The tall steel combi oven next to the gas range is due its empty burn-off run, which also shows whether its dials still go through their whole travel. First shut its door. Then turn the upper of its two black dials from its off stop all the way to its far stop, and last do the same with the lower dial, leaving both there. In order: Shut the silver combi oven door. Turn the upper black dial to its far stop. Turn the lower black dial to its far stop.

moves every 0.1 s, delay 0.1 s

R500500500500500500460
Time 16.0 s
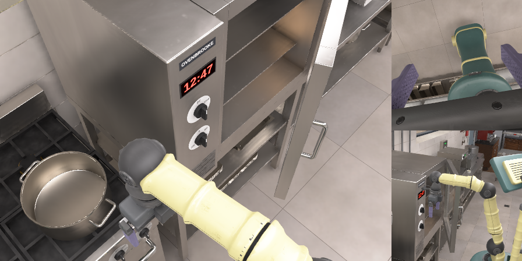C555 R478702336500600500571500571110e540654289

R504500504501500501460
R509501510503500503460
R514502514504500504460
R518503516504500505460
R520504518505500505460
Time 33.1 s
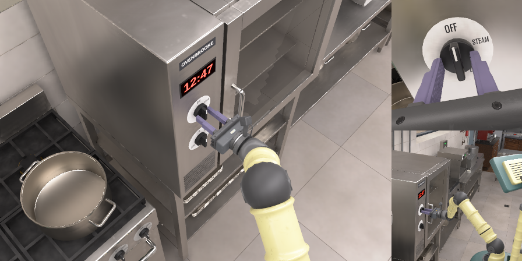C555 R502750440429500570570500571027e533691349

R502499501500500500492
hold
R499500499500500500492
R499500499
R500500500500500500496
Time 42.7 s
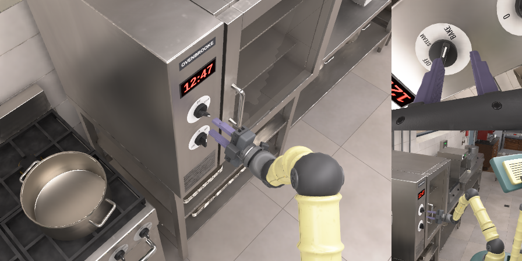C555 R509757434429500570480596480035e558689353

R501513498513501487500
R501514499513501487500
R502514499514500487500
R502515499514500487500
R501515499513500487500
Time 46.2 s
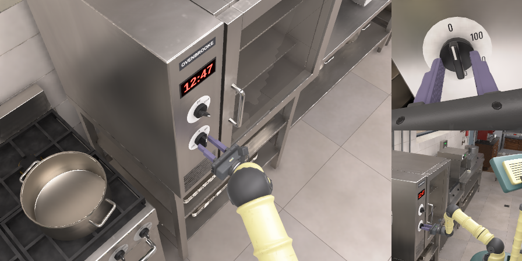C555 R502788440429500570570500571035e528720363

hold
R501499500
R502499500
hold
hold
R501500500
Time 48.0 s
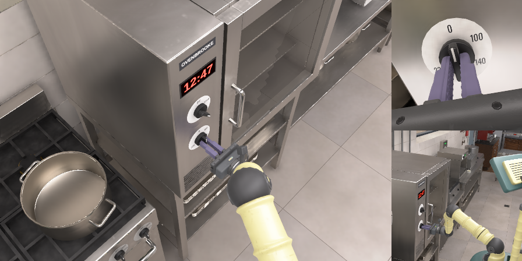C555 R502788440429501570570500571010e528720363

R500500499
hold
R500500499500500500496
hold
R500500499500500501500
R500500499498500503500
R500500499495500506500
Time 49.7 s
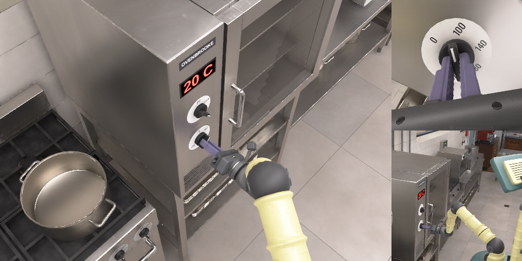C555 R502788440429500570552568552010e540717365

R501500499482500517500
R501501500482500517500
R501501500482500517500
R501501500482500517500
R500501499482500517500
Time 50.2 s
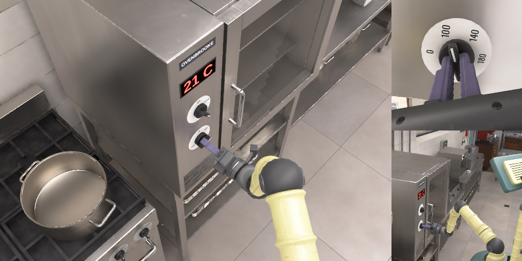C555 R502788440429500570520596520010e549716367

R500501500482500517500
R500501500482500517500
R500501500482500517500
R500501500482500517500
R501501500482500517500
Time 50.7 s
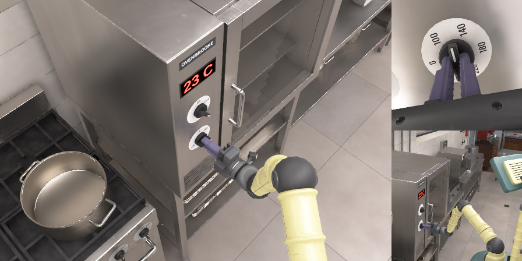C555 R502788440429500570490599490010e554716368

R500501500482500517500
R500501500482500517500
R500501500482500517500
R500501500482500517500
R500501499482500517500
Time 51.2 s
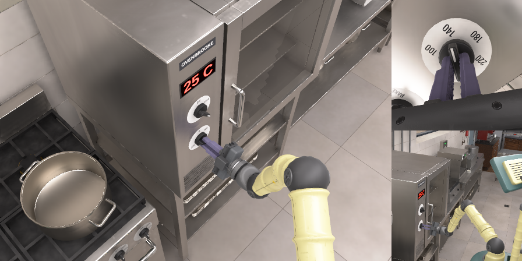C555 R502788440429500570459581458010e562718368

R500502499482500517500
R500502499482500517500
R500502499482500517500
R500502499482500517500
R500502499482500517500
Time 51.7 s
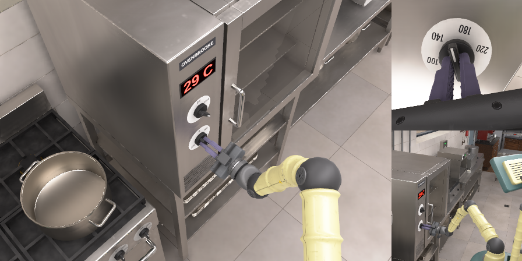C555 R502788441429500570435540435010e570720369

R500502499482500517500
R500502499482500517500
R500502499483500517500
R500502499483500517500
R500502499482500517500
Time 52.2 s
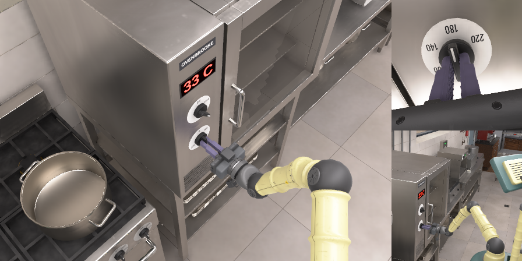C555 R502788441429500571429498429010e576723369

R500502499482500518500
R500502499482500517500
R499502499483500517500
R499502498484500516500
R499502498485500515500
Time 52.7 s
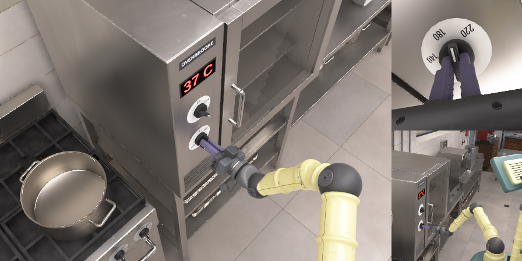C555 R502788441429500571438453438010e583727369

R499502498487500512500
R499502499490500510500
R501502499491500509500
R500502499492500508500
R500502498494500506500
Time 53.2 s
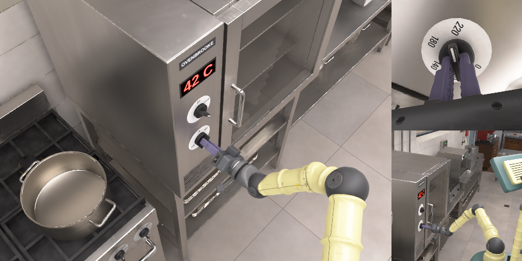C555 R502788441429500571452427452010e588730368

R499501498495500505500
R499501498496500504500
R499501498497500503500
R499501498498500503500
R499501498498500503500
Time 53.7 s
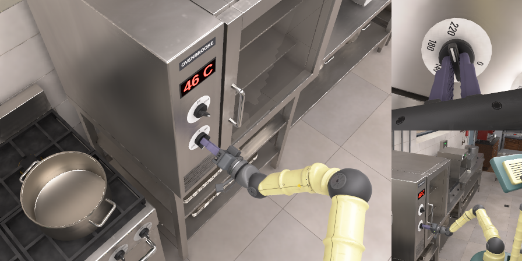C555 R502788441429500571460418460010e590732368

R500501499498500502500
R500501499498500502500
R499501498498500502500
R499501498498500502500
R499501498498500502500
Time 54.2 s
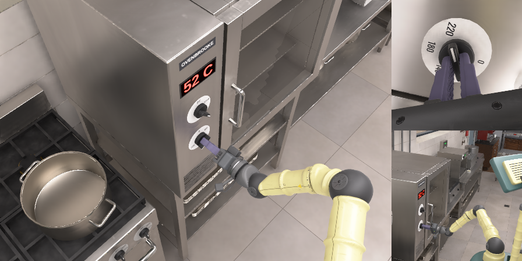C555 R502788441429500571463414463010e590733368

R499501498498500502500
R499501498498500502500
R500500500500500500500
hold
hold
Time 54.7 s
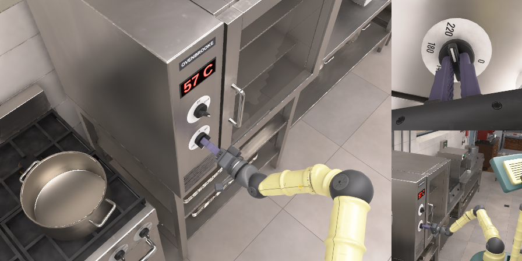C555 R502788441429500571465413465010e591733368

hold
hold
R500500500500500500540
R500500500500500500540
R500499500500500500540
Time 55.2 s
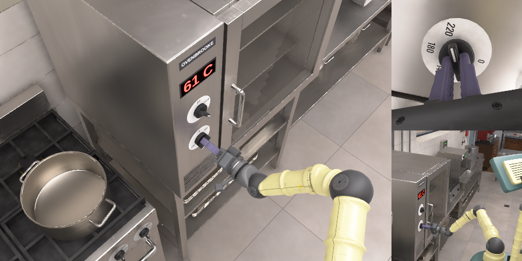C555 R502788441429500571465413465018e591733368

R500499499500500500540
R500499499500500500540
R500500500500500500539
hold
hold
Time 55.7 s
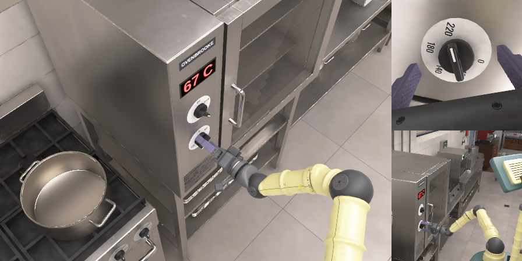C555 R502788441429500571465413465110e591733368

R501499499
hold
R501500501
R504499498
R508499493
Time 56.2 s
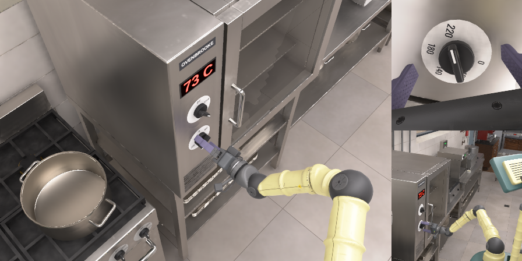C555 R502788440429500571465413465110e591733368

R511500488
R514499487
R516498485
R516498483
R516497482
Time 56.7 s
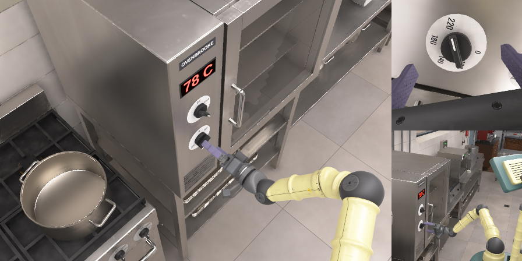C555 R509788434429500571465413465110e597730365

R518497482
R518496482
R518496482
R517496483
R516495484
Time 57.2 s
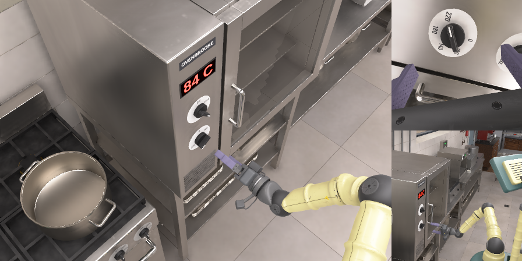C555 R519786423429500571465413465110e607725359

R514495486
R513495487
R511496489
R509496492
R505497495
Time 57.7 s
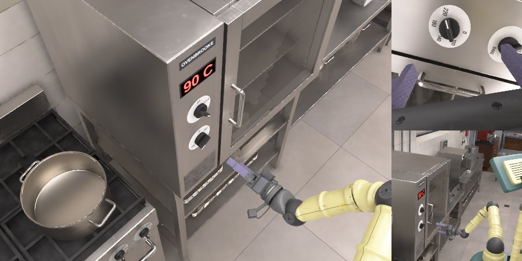C555 R527783416429500571465413465110e613721354

hold
hold
R500500500
hold
hold
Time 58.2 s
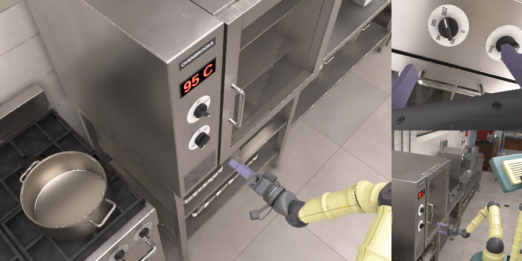C555 R528783415429500571465413465110e614721354

R502500499
R500500500
R499500500
hold
hold
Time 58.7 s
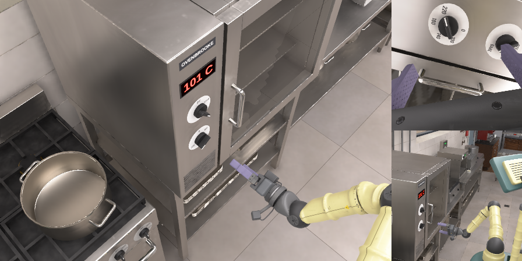C555 R528783415429500571465413465110e614721353

hold
hold
hold
hold
hold
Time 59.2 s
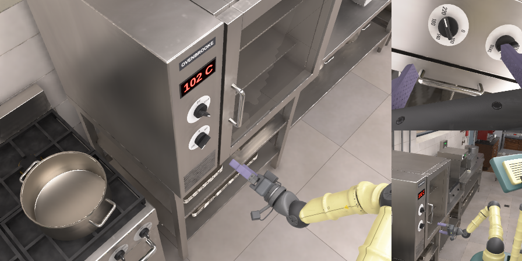C555 R528783415429500571465413465110e614721354

hold
hold
hold
hold
hold
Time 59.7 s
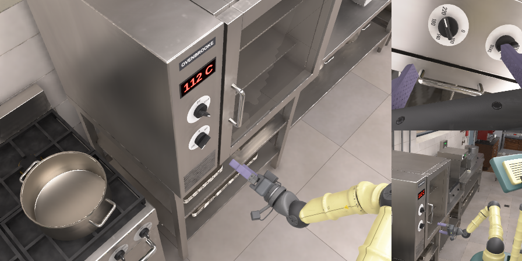C555 R528783415429500571465413465110e614721354

hold
hold
hold
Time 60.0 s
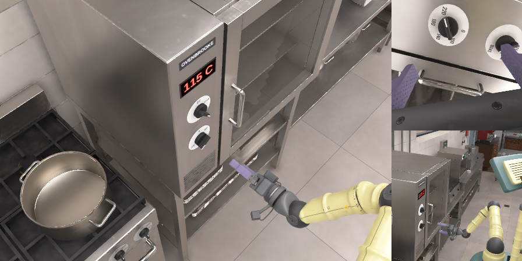C555 R528783415429500571465413465110e614721354

hold
hold
hold
hold
hold
hold
hold
hold
hold
hold
hold
hold
hold
hold
hold
hold
hold
hold
R502499499
hold
hold
R501500500
hold
hold
hold
hold
hold
hold
hold
hold
hold
hold
hold
hold
hold
hold
hold
hold
hold
hold
R500499499
hold
R498500500
hold
hold
hold
R500500500
hold
hold
hold
hold
hold
hold
hold
hold
hold
hold
hold
hold
hold
hold
hold
hold
hold
R501500501
hold
hold
hold
hold
hold
hold
hold
hold
hold
hold
hold
hold
hold
hold
hold
hold
hold
hold
hold
hold
hold
hold
hold
hold
R501499498
hold
hold
R498500500
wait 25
R502499499
done
